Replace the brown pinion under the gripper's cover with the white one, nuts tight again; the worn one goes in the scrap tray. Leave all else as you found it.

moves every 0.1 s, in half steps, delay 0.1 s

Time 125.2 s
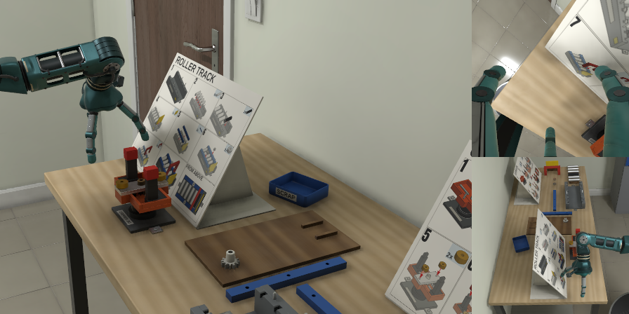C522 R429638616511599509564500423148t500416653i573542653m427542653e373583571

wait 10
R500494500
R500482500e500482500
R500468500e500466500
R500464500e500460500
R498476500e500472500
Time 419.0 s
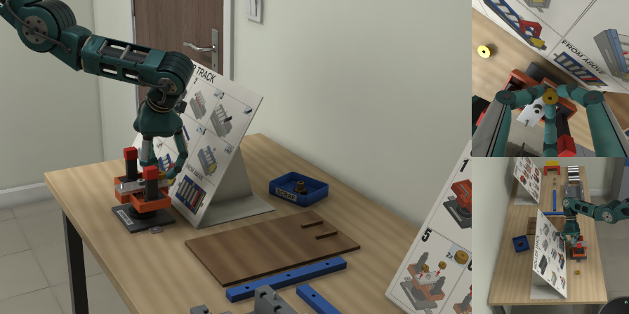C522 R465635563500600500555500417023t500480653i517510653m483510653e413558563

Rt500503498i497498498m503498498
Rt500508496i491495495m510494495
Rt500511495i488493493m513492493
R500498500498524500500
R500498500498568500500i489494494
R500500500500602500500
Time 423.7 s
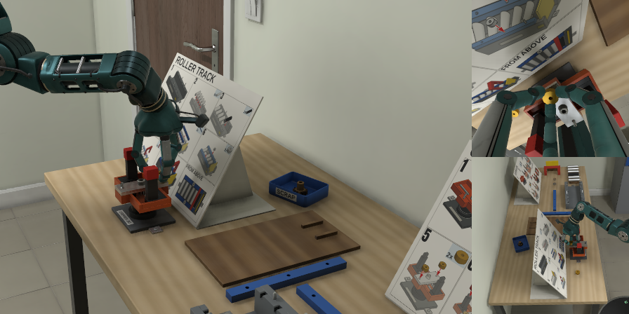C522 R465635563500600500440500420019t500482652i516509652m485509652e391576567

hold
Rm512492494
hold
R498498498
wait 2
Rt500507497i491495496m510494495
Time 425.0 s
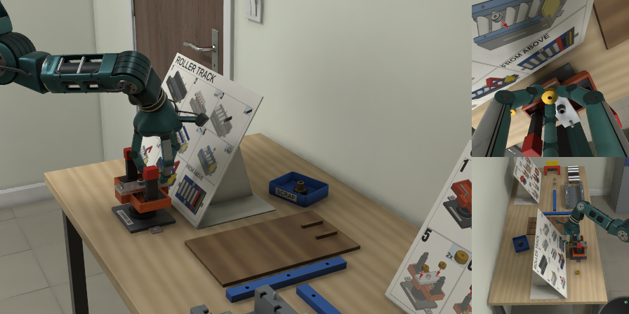C522 R465635563500600499451500413024t500479653i517510652m483510653e392575566

R502500500502386500500t500496499i503502500m496502499
R502500500502386500500t500498500
R500498502502394502500
R497496504500430502500
hold
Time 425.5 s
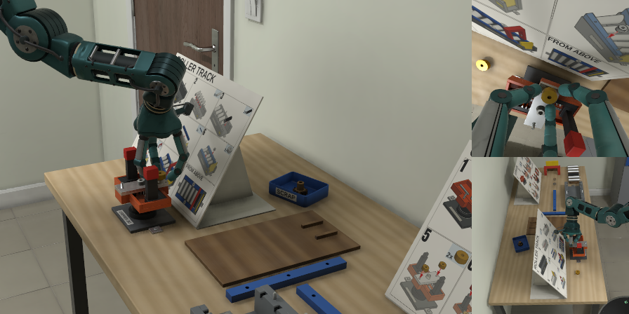C522 R465635562500600500545500410033t500475653i521512652m479512652e410561563

R500500502500496500500
hold
hold
R500500500
hold
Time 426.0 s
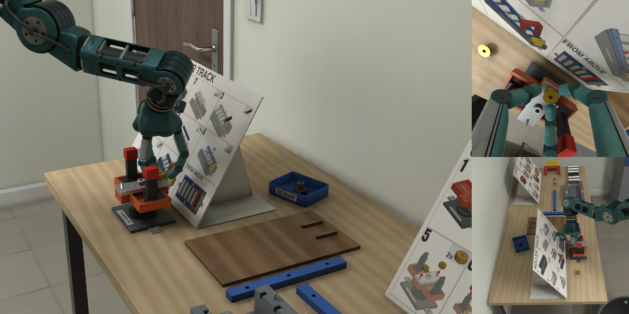C522 R465635563500600500555500417033t500475653i521512653m478513652e413559563

Rt500506500i496497500m504498500
hold
Rt500506500i496497500m504498500
Rt500506500i495497500m504498500
Rt500501499i500500499m504498500
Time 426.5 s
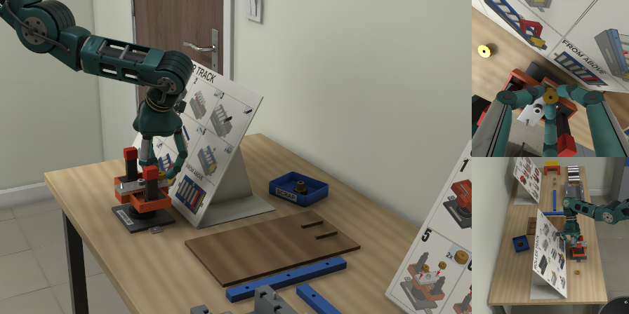C522 R465635563500600500555500417024t500481653i518510653m482510652e413559563

Rt500500499i500500499m504498500
R500500498500524500500t500506497i494496497m504498498
R500500498500568500500t500511496i487492495m509495495
R500500500500602498500t500513495i486492494m510494494
R500500500500614498500t500513495i487492494m511494494
R500500500500618498500t500514494i486491493m512493493
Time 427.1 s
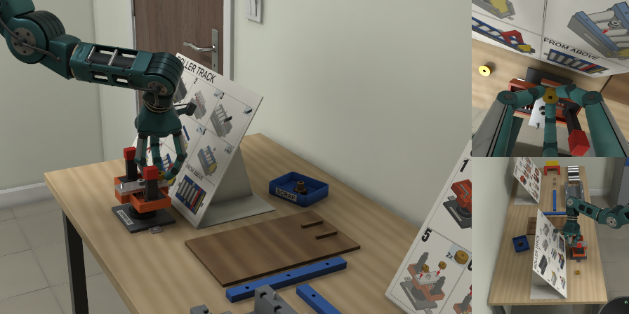C522 R465635563500600500519500402020t500482653i516509652m484509652e405566563

R500500498500618500500t500515493i484490491m514492492
R500500498500592500500t500516493i484490491m515491492
R500500498500548498500i484490491m514491492
Rt500513494i486491492m512493493
Rt500511495i489492494m510494495
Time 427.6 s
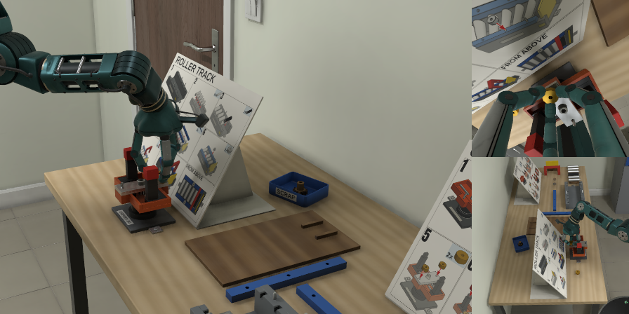C522 R465635563500600500440500420019t500483653i516509652m485509652e391576567

R500500498t500512495i488492494
Rt500506497i494496497m505496497
Rt500501500i499500500m501500500
Rt500499500i501500500m499500500
R500500498500496500500t500499500i501501500m499501500
R500502498500472502500t500498499i502501499m498501499
R500502500498432502500t500498499i502501499
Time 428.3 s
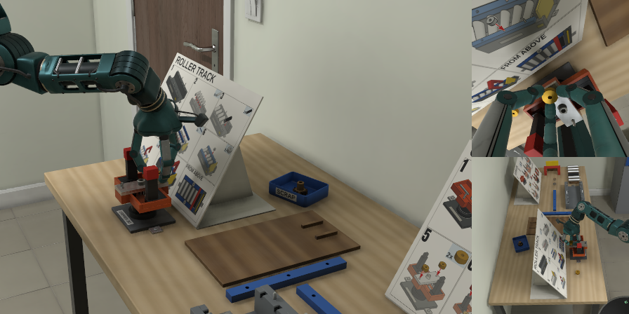C522 R465635563500600500442500418024t500480654i517510653m483510652e390576567

R502500500500400500500t500495499i504502500m496502500
R502500500500388500500t500495499
R502498500502386500500t500497500
R500498502500384502500t500500501
R500498502500410502500t500501500
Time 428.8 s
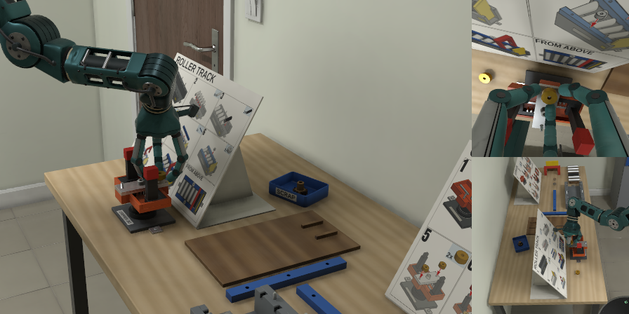C522 R465635562501600500527499404033t500474652i521512652m479512652e405566563

R499498504502452502500
hold
hold
hold
Rt500505500i496497500m504498500
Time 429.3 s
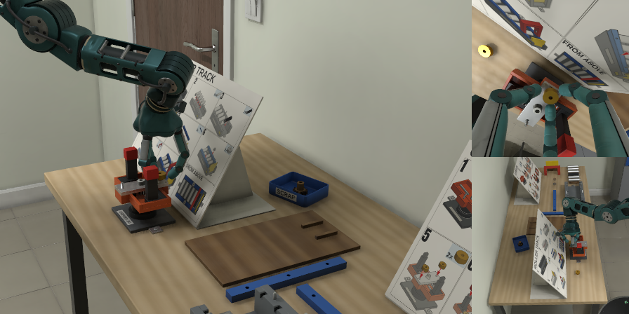C522 R465635563500600500556500417033t500475652i521512652m479512652e413558563

R500500500
Rt500505500i495497500
Rt500505500i495497500m504498500
Rt500499500i499500500m504498500
Rm504498500
R500502498498524500500t500505498i494496497m503498498
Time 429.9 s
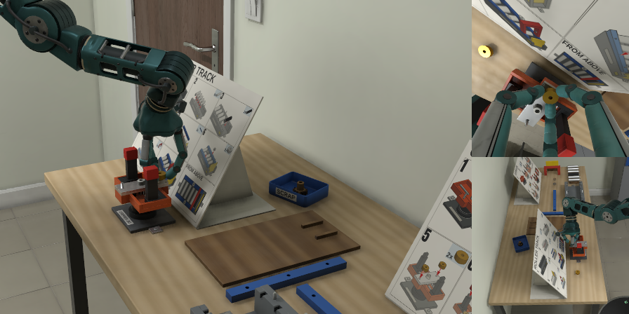C522 R465635563500600500555500417023t500480653i517510653m483510653e413558563

R500502500498568500500t500510496i488493494m509495495
R500500500500602498500t500512496i486492493m511494494
R498500498500616498500t500512495i486492492m512493493
R498500498500618498500t500512495i484491492m514492492
R498500498500618498500t500514494i483490491m515491491
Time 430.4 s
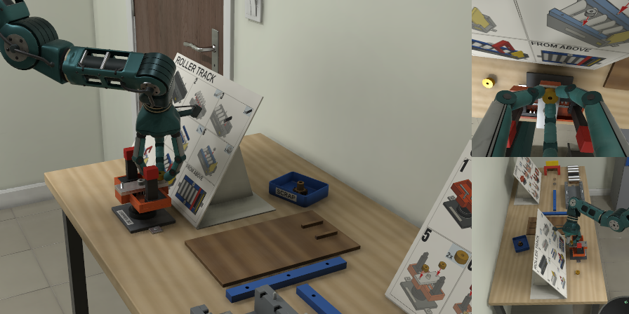C522 R465635563500600499499499400020t500481652i516509652m485509652e402568563

R498498500500594498500
R500498500500550498500i483491491
hold
hold
R498500500500498500500t500510495i487493493m512493494
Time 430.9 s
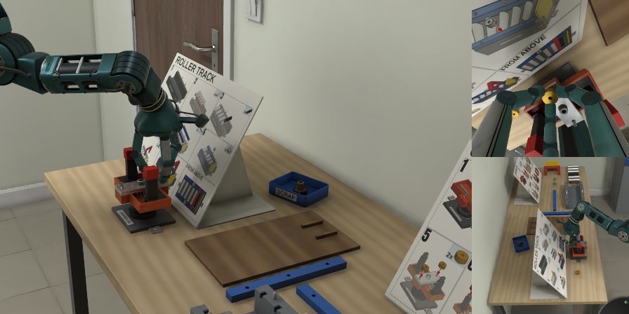C522 R465635563500600500440500420019t500482652i515509652m485509652e390576567

Rt500503499i495498498m504498498
R498500498500498500500t500499500i501500500m499500500
R498500498500490500500t500499500i501501500m499501500
R500500498500454500500t500499500i501501500m499501500
R500500500500414502500t500499500i502501500m498501500
